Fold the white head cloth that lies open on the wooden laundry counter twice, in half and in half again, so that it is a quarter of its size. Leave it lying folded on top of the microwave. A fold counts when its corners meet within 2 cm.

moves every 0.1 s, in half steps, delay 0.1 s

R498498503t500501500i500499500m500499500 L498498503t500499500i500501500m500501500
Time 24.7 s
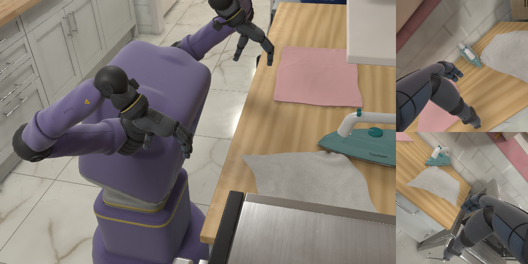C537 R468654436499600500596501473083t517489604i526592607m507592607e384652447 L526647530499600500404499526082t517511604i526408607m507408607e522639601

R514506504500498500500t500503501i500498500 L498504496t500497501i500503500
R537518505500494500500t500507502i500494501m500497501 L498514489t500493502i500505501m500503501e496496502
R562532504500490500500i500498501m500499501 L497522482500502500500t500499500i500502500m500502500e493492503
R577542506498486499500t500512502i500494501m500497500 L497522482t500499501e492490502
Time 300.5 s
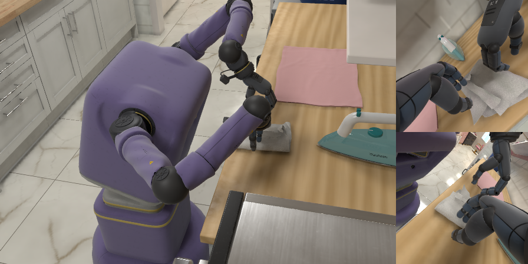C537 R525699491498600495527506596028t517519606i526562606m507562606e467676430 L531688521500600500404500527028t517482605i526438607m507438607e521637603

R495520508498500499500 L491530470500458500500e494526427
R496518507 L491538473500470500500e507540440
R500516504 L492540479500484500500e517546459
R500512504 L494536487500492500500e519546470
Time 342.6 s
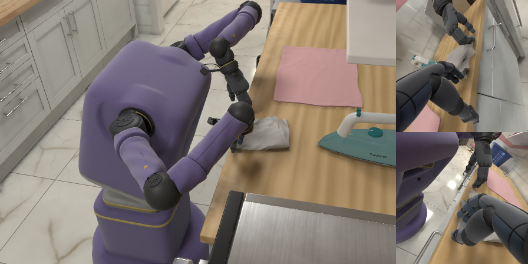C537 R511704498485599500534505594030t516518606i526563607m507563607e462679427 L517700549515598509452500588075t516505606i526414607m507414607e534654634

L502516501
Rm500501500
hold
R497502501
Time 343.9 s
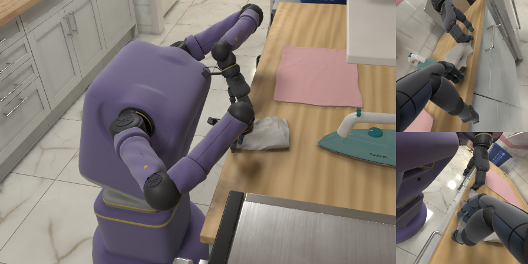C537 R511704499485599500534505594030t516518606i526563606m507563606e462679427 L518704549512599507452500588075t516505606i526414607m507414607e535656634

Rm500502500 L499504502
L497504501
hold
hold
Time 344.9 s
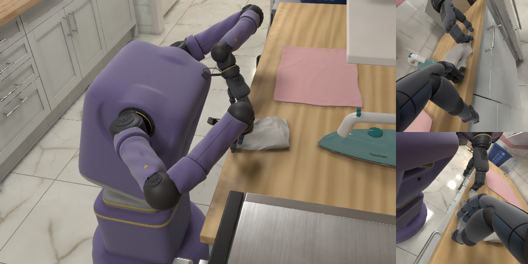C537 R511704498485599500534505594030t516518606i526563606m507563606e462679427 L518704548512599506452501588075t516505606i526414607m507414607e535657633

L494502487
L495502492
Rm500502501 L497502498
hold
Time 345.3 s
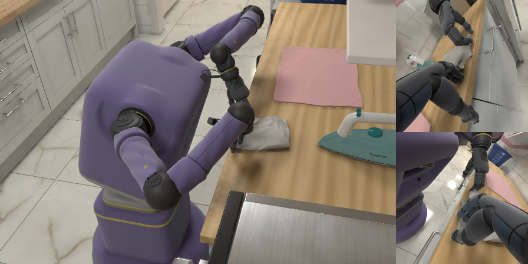C537 R511704498485599500534505594030t516518606i526563607m507563607e462679427 L517704545512599506452501588075t516505606i526415606m507414606e535656630

L497502501
hold
L496502502
L493502503
L489502502i500501500
L486502503
L488502504
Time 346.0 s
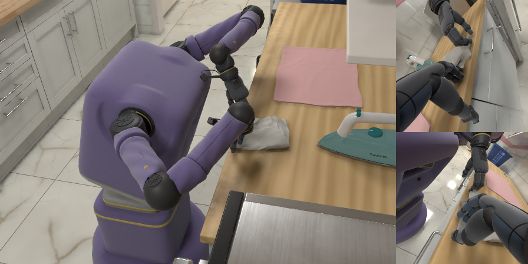C537 R511704498485599500534505594030t516518606i526563607m507563607e462679427 L516704545512599506452501588076t516505606i526414606m507414606e535656630

L490502505
L490502505
hold
Li500503500
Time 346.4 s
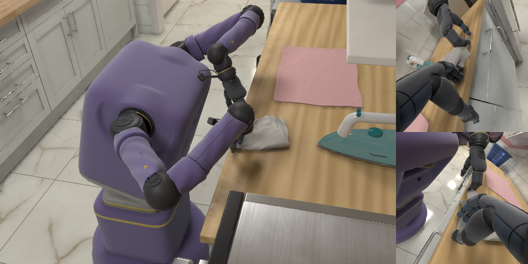C537 R511704498485599500534505594030t516518606i526563607m507563607e462679427 L514704546512599506452501588076t516505606i526413606m507413606e535655629

Li500503501
hold
R499492502 L497496505
R501472503 L497486508m500501500
R511456509m500501500 L499472513501500503500i500503500
R527452517m500500499 L504462517498500506500i500501500
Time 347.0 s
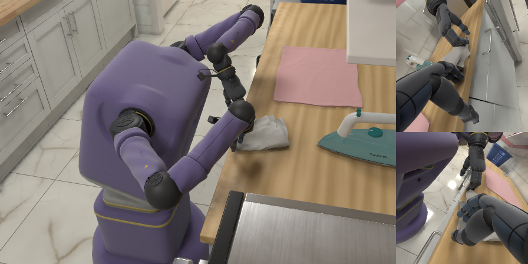C537 R512701499484599500534506594031t516518606i526564607m507564607e464677428 L514703547512599506452500588074t517505606i526415607m507415607e534654631

R546458529m500499500 L509462520497502508500i500499500
R563462538 L510466518497502508500i500499500
R568468546498498499500 L508478514
R561478549495496497500e565474558 L503488507
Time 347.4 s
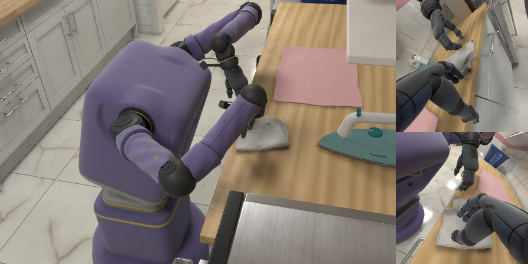C537 R524692505484599499533506594030t517517606i526563607m507563607e477672437 L516695550507600505453499588074t517505606i526415607m507415607e533655638

R550488551490494496500e556476557
R541496555487492494500e551478558
R537504557484488492500
R534506558483488489500
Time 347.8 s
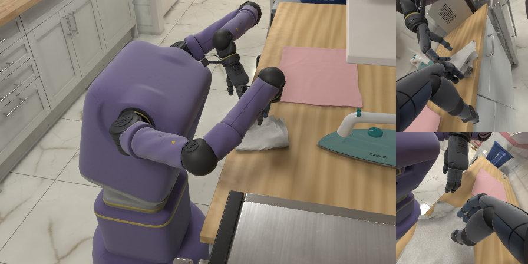C537 R535691516487599491528513595030t517517606i526563607m507563607e489666451 L516695550507600505453499588075t517505606i526415607m507415607e533655638

R530506553485490490500
R524502544487492494500
R515500529490494496500
R506500513
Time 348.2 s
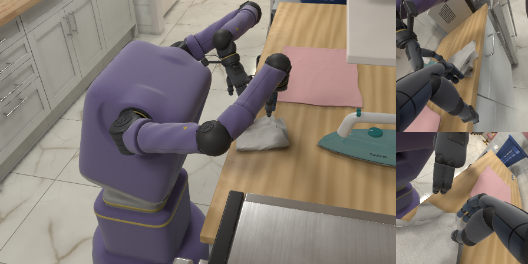C537 R542692526493598479522522595030t517517606i526563607m507563607e495664462 L516695551507600505453499588075t517505606i526415607m507415607e533655638

hold
hold
hold
hold
R494502506510488499500
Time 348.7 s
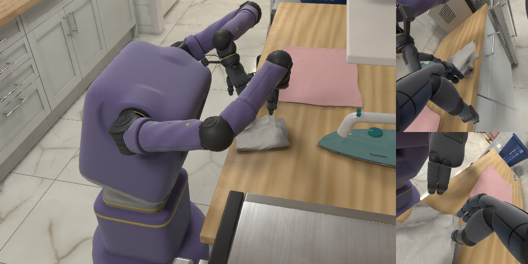C537 R543692527494597478521523595030t517517606i526563607m507563607e496664462 L516695551507600505453499588075t517505606i526415607m507415607e533655638

R491506513522478500500
R492510516526474500500e505536489
R492510516526472500500
R491510518526470500500 L497498501
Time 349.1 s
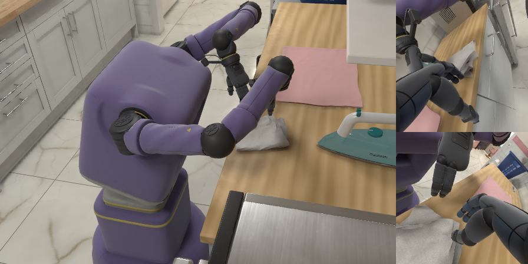C537 R542694530497600492506508600030t517517606i526563607m507563607e497670460 L516695550507600505453499588075t517505606i526415607m507415607e533655638

R491510518526472500500
R491514518526472500500
R492516516526472500500
R492520512521478501500
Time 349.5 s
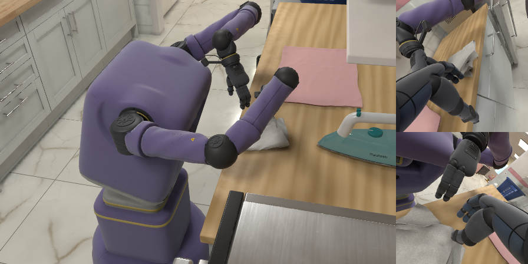C537 R540697535497599511484488598030t517517606i526563607m507563607e499681460 L516695551507600505453499588075t517505606i526415607m507415607e533655638

R495522508513486501500
R497514505506494499500
R496504502501498498500
hold
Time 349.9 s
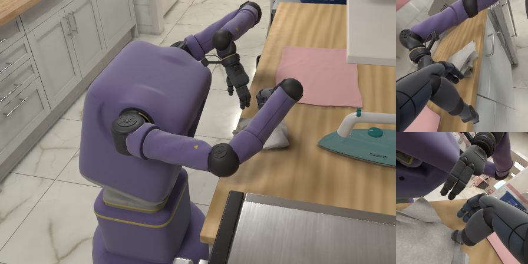C537 R540701537495598519475480595030t517517606i526563607m507563607e499685461 L516695550507600505453499588075t517505606i526415607m507415607e533655638

hold
hold
R497504501
R497510501
hold
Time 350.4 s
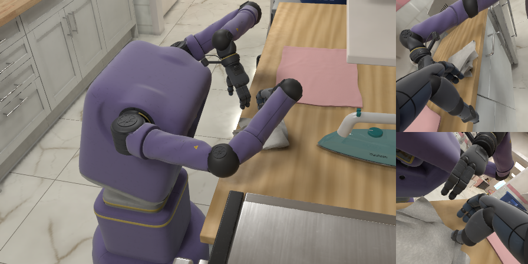C537 R539702537495598519475480595030t517517606i526563607m507563607e499686461 L516695551507600505453499588075t517505606i526415607m507415607e533655638

R500498500
R497496501
R497500501
R498502499
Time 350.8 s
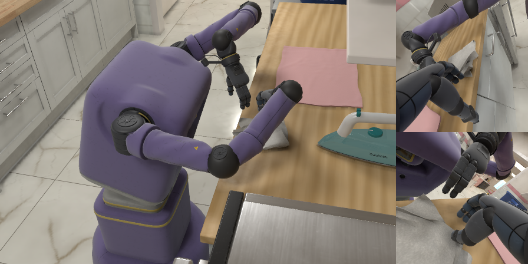C537 R539703537495598519475480595030t517517606i526563607m507563607e499686461 L516695551507600505453499588075t517505606i526415607m507415607e533655638

R500502500
R503500502
R507500504
R510502506
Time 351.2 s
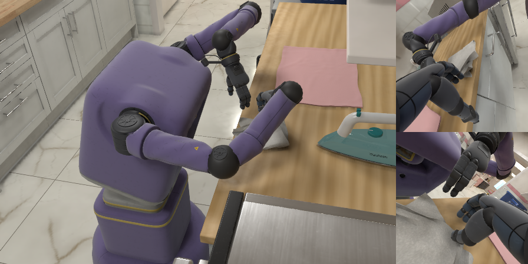C537 R540704537495598519475480595030t517518606i526563607m507563607e500686461 L516695551507600505453499588075t517505606i526415607m507415607e533655638

R510502506
R511502505
R511502505
R511502505
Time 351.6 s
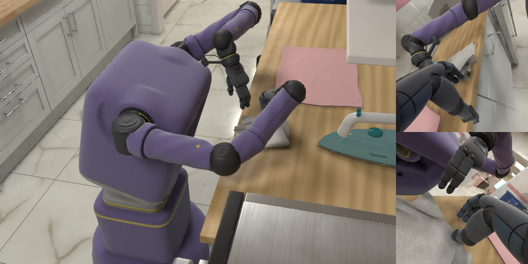C537 R543704538495598519475480595029t517518606i526563607m507563607e501686463 L516695551507600505453499588075t517505606i526415607m507415607e533655638

R511502505t499498500
R511502505
R511502505
Rt499497500
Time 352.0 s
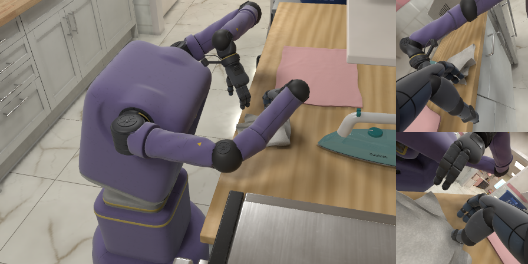C537 R545704539495598519475480595029t517519605i526563607m507563607e502686466 L516695551507600505453499588075t517505606i526415607m507415607e533655638

hold
hold
Rt498497501 L521498504499498497500
L543500506500498496500
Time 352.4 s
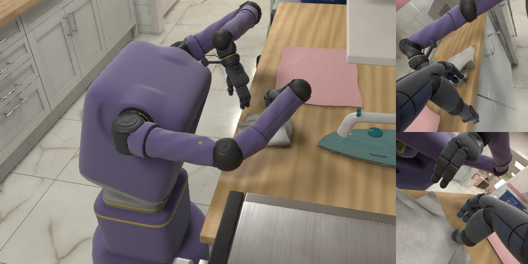C537 R546704539495598519475480595029t517518605i526563607m507563607e503686467 L517695551507600505453499588075t517505606i526415607m507415607e534656639

L543512504502500494500
L533522497
R498504499t499497500 L515528495e506514499
Rt499496500 L503530495
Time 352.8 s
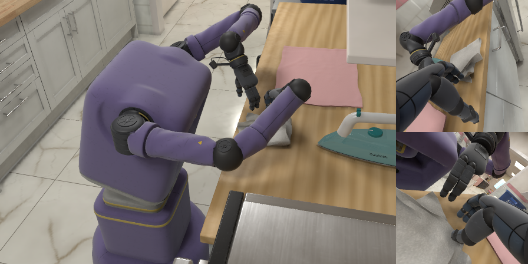C537 R546704539495598519475480595029t517518606i526563607m507563607e503686467 L525699551510599505452500588075t517505606i526415607m507415607e535659640

L497518498
hold
hold
hold
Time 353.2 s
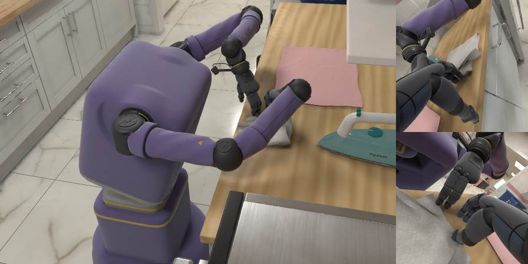C537 R546704539496598519475480595030t517518605i526563607m507563607e503686467 L525702550510599505452500588075t517505606i526415607m507415607e535660640

L498500499
L498508499
L498512499
L497508501
L497504501501500498500
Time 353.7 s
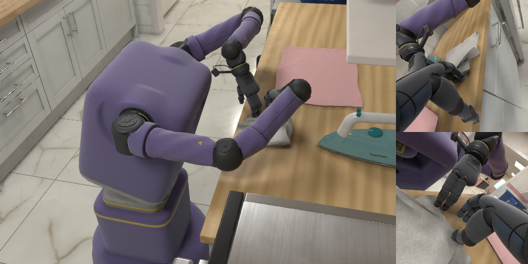C537 R546704539496598519475480595030t517518605i526563607m507563607e503686467 L525704550510599505452501588075t517505606i526415607m507415607e536661640

L499506502
Rt499496501
hold
hold
hold
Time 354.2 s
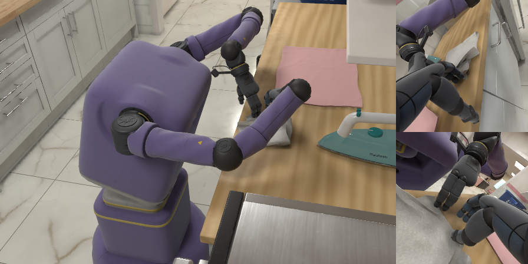C537 R546704539496598519475480595030t517518606i526563607m507563607e503686467 L525704550511599504452502588075t517505606i526414606m507414606e536662640

R500504500t499495500
R504504500
R507504500
R509502501502500501500
R511502502t498496500
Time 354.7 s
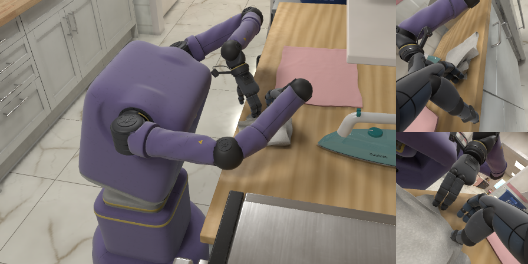C537 R548704539495598519475480595031t518517606i526563607m507563607e503686468 L525704550511599504452502588075t517505606i526414606m507414606e536662640

R511502502
R511502502t497497500 Li500501500
R509502501t497498500
R509502501
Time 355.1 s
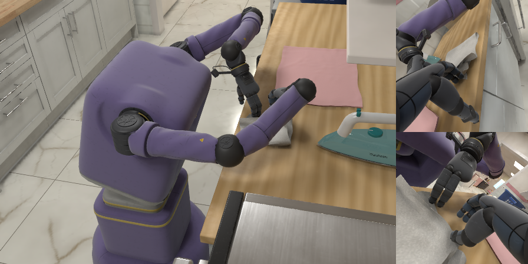C537 R550704540495598520475480595032t517516606i526563607m507563607e504685471 L526704550511599504452502588075t517505606i526414606m507414606e536662640

hold
R503502499t497499500 Li500502501
hold
hold
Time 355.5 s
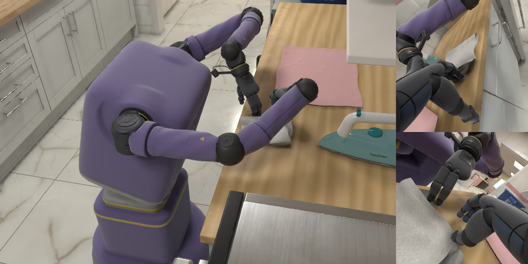C537 R551704540495598519475480595031t516517605i526563607m507563607e504685472 L526704550511599504452502588075t517505606i526414606m507414606e536662640

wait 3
R502502501
R507502500t499499501
R509502501
R507502500 Li500503501
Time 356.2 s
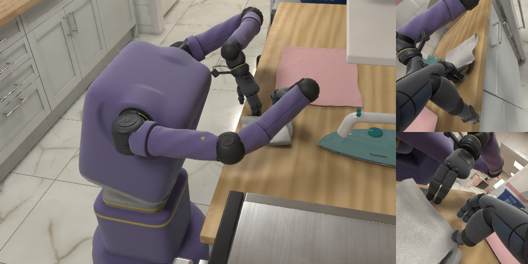C537 R553704540495598520475480595030t517518606i526563607m507563607e505685473 L526704550511599504452502588075t517505606i526414606m507414606e536662640

R508502498
R510502499t498498500
R509502501
R507502500 L497504501
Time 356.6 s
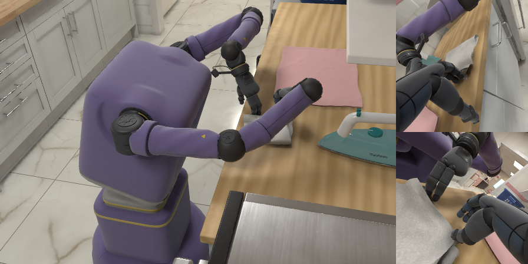C537 R555704540495598519475480595029t517519606i526563607m507563607e506684476 L526704550511599504452502588075t517505606i526414607m507414607e536662640

Rt498497500
hold
R500502500t497496500
hold
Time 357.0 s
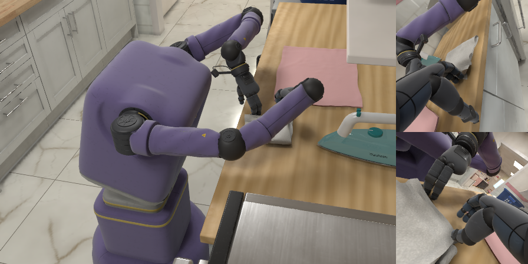C537 R556704540495598520475480595029t517519606i526563607m507563607e506684476 L526704550511599504452502588075t517505606i526414607m507414607e536661640

hold
Rt498496500 Li500503501
L499498502500500500500
L501492506502500501500
Rt498496500 L500488512
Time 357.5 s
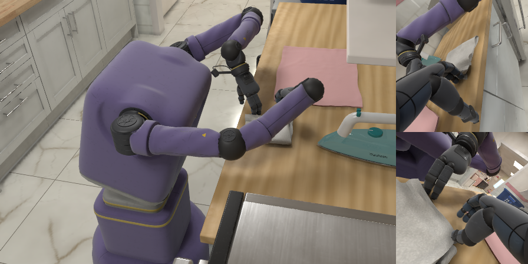C537 R556704540495598520475480595030t517518605i526563607m507563607e506684476 L526704551511599504452502588074t517505606i526415607m507415607e536662640

L492490521i500501500
L482494524i500499500
L479496510
L479498492
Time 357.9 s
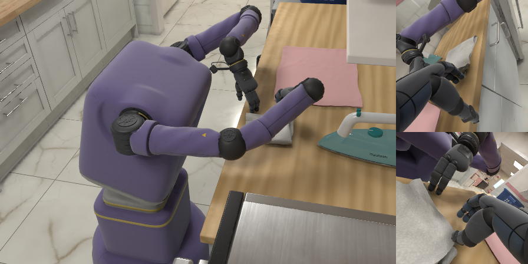C537 R556704540495598519475480595031t516516605i526563607m507563607e506684476 L523703555511599505452501588074t517505606i526415607m507415607e534661644

Rt500498500 L487502487
L496504491
hold
hold
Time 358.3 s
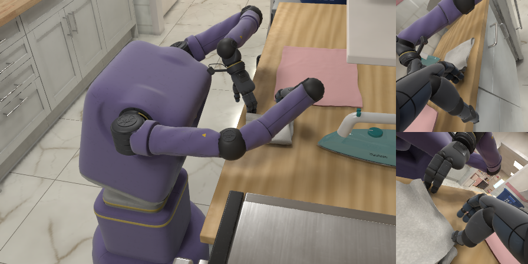C537 R556704540495598520475480595031t516517606i526563607m507563607e506684476 L522703553511599505452501588075t517505606i526415607m507415607e535660641

Rt501498501
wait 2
L499496502
Rt501498500 L503494502
L505498503
L508504503
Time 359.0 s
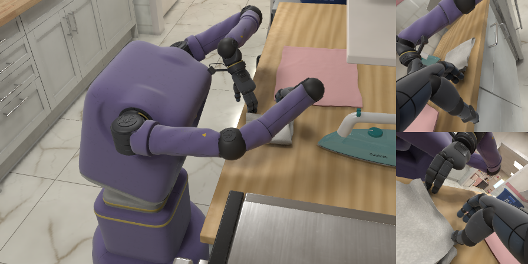C537 R556704540495598519475480595031t516517606i526563607m507563607e506684476 L523703553511599505452501588075t517505606i526415607m507415607e535661641

L505510503
Rt502499501 L502512501
L497512501
L497508501
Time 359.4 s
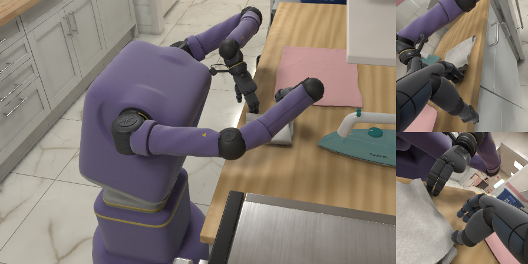C537 R556704540495598519475480595031t516517606i526563607m507563607e506684477 L524704553511599504452502588074t517505606i526415607m507415607e535662643

hold
Rt502499500 L498506499
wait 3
R500502500t501499500
R504502498
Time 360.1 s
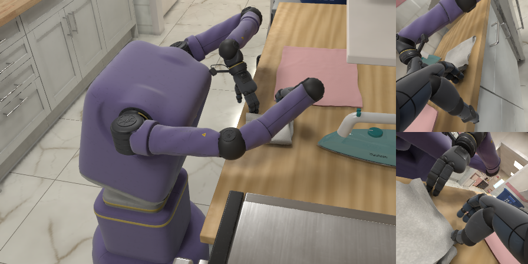C537 R556704540495598519475480595030t517518606i526563607m507563607e506684477 L524704553511599503452503588075t517505606i526415606m507415606e535662643

R506502499
R507502500
R508502498t499498500
R507502497t498498500
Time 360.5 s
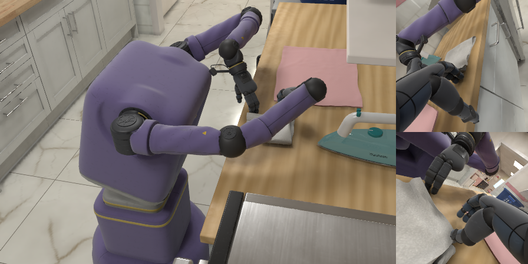C537 R558704540495598519475480595029t519518606i526563607m507563607e506684479 L524704553511599503452503588075t517505606i526415606m507415606e535662643

R503502499t498497500
hold
Rt497497500
hold
R497500498 L497504501
R489486495 L496498502
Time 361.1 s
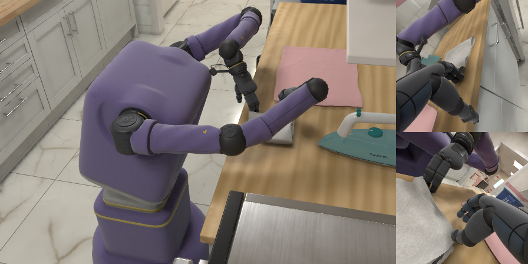C537 R559704540495598519475480595030t517518605i526563607m507563607e507683480 L524704553511599503452502588075t517505606i526415606m507415606e535662643

R479472492t499497501 L496492507
R459460486t500500501 L488484519
R441458481i500499499 L480476532
R430466476498498499500t501506499i500496499m500497499 L474474540
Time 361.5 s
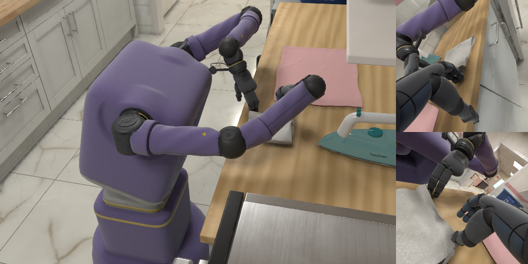C537 R555699538495598520475480595033t516515606i526563607m507563607e505682475 L523703555511599505452501588075t517505606i526414607m507414607e534662644

R426476474496496500500t501506500i500495500m500495500e475496442 L473476542
R428484475496494500500t501506500i500495500m500495500e476496449 L479482536
R431488478496494500500t500504500i500495500m500495500e473502452 L486488526
R442494480496496500500t500505500i500495500m500495500 L491494513
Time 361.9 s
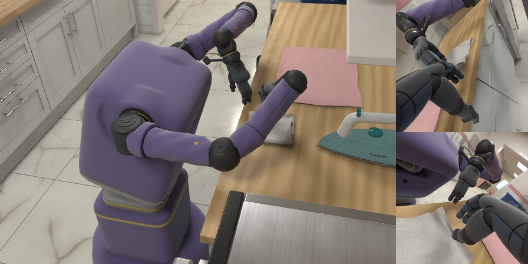C537 R538693532496599517472483594021t517522606i526558607m507558607e498682459 L518698565511599505452501588075t517505606i526414607m507414607e530660654

R458498485496496500500t500504500i500495500m500495500
R477498492t500505500i500496500m500496500
Rt500502500i500498500m500499500
Rt501507498i500495498m500497499
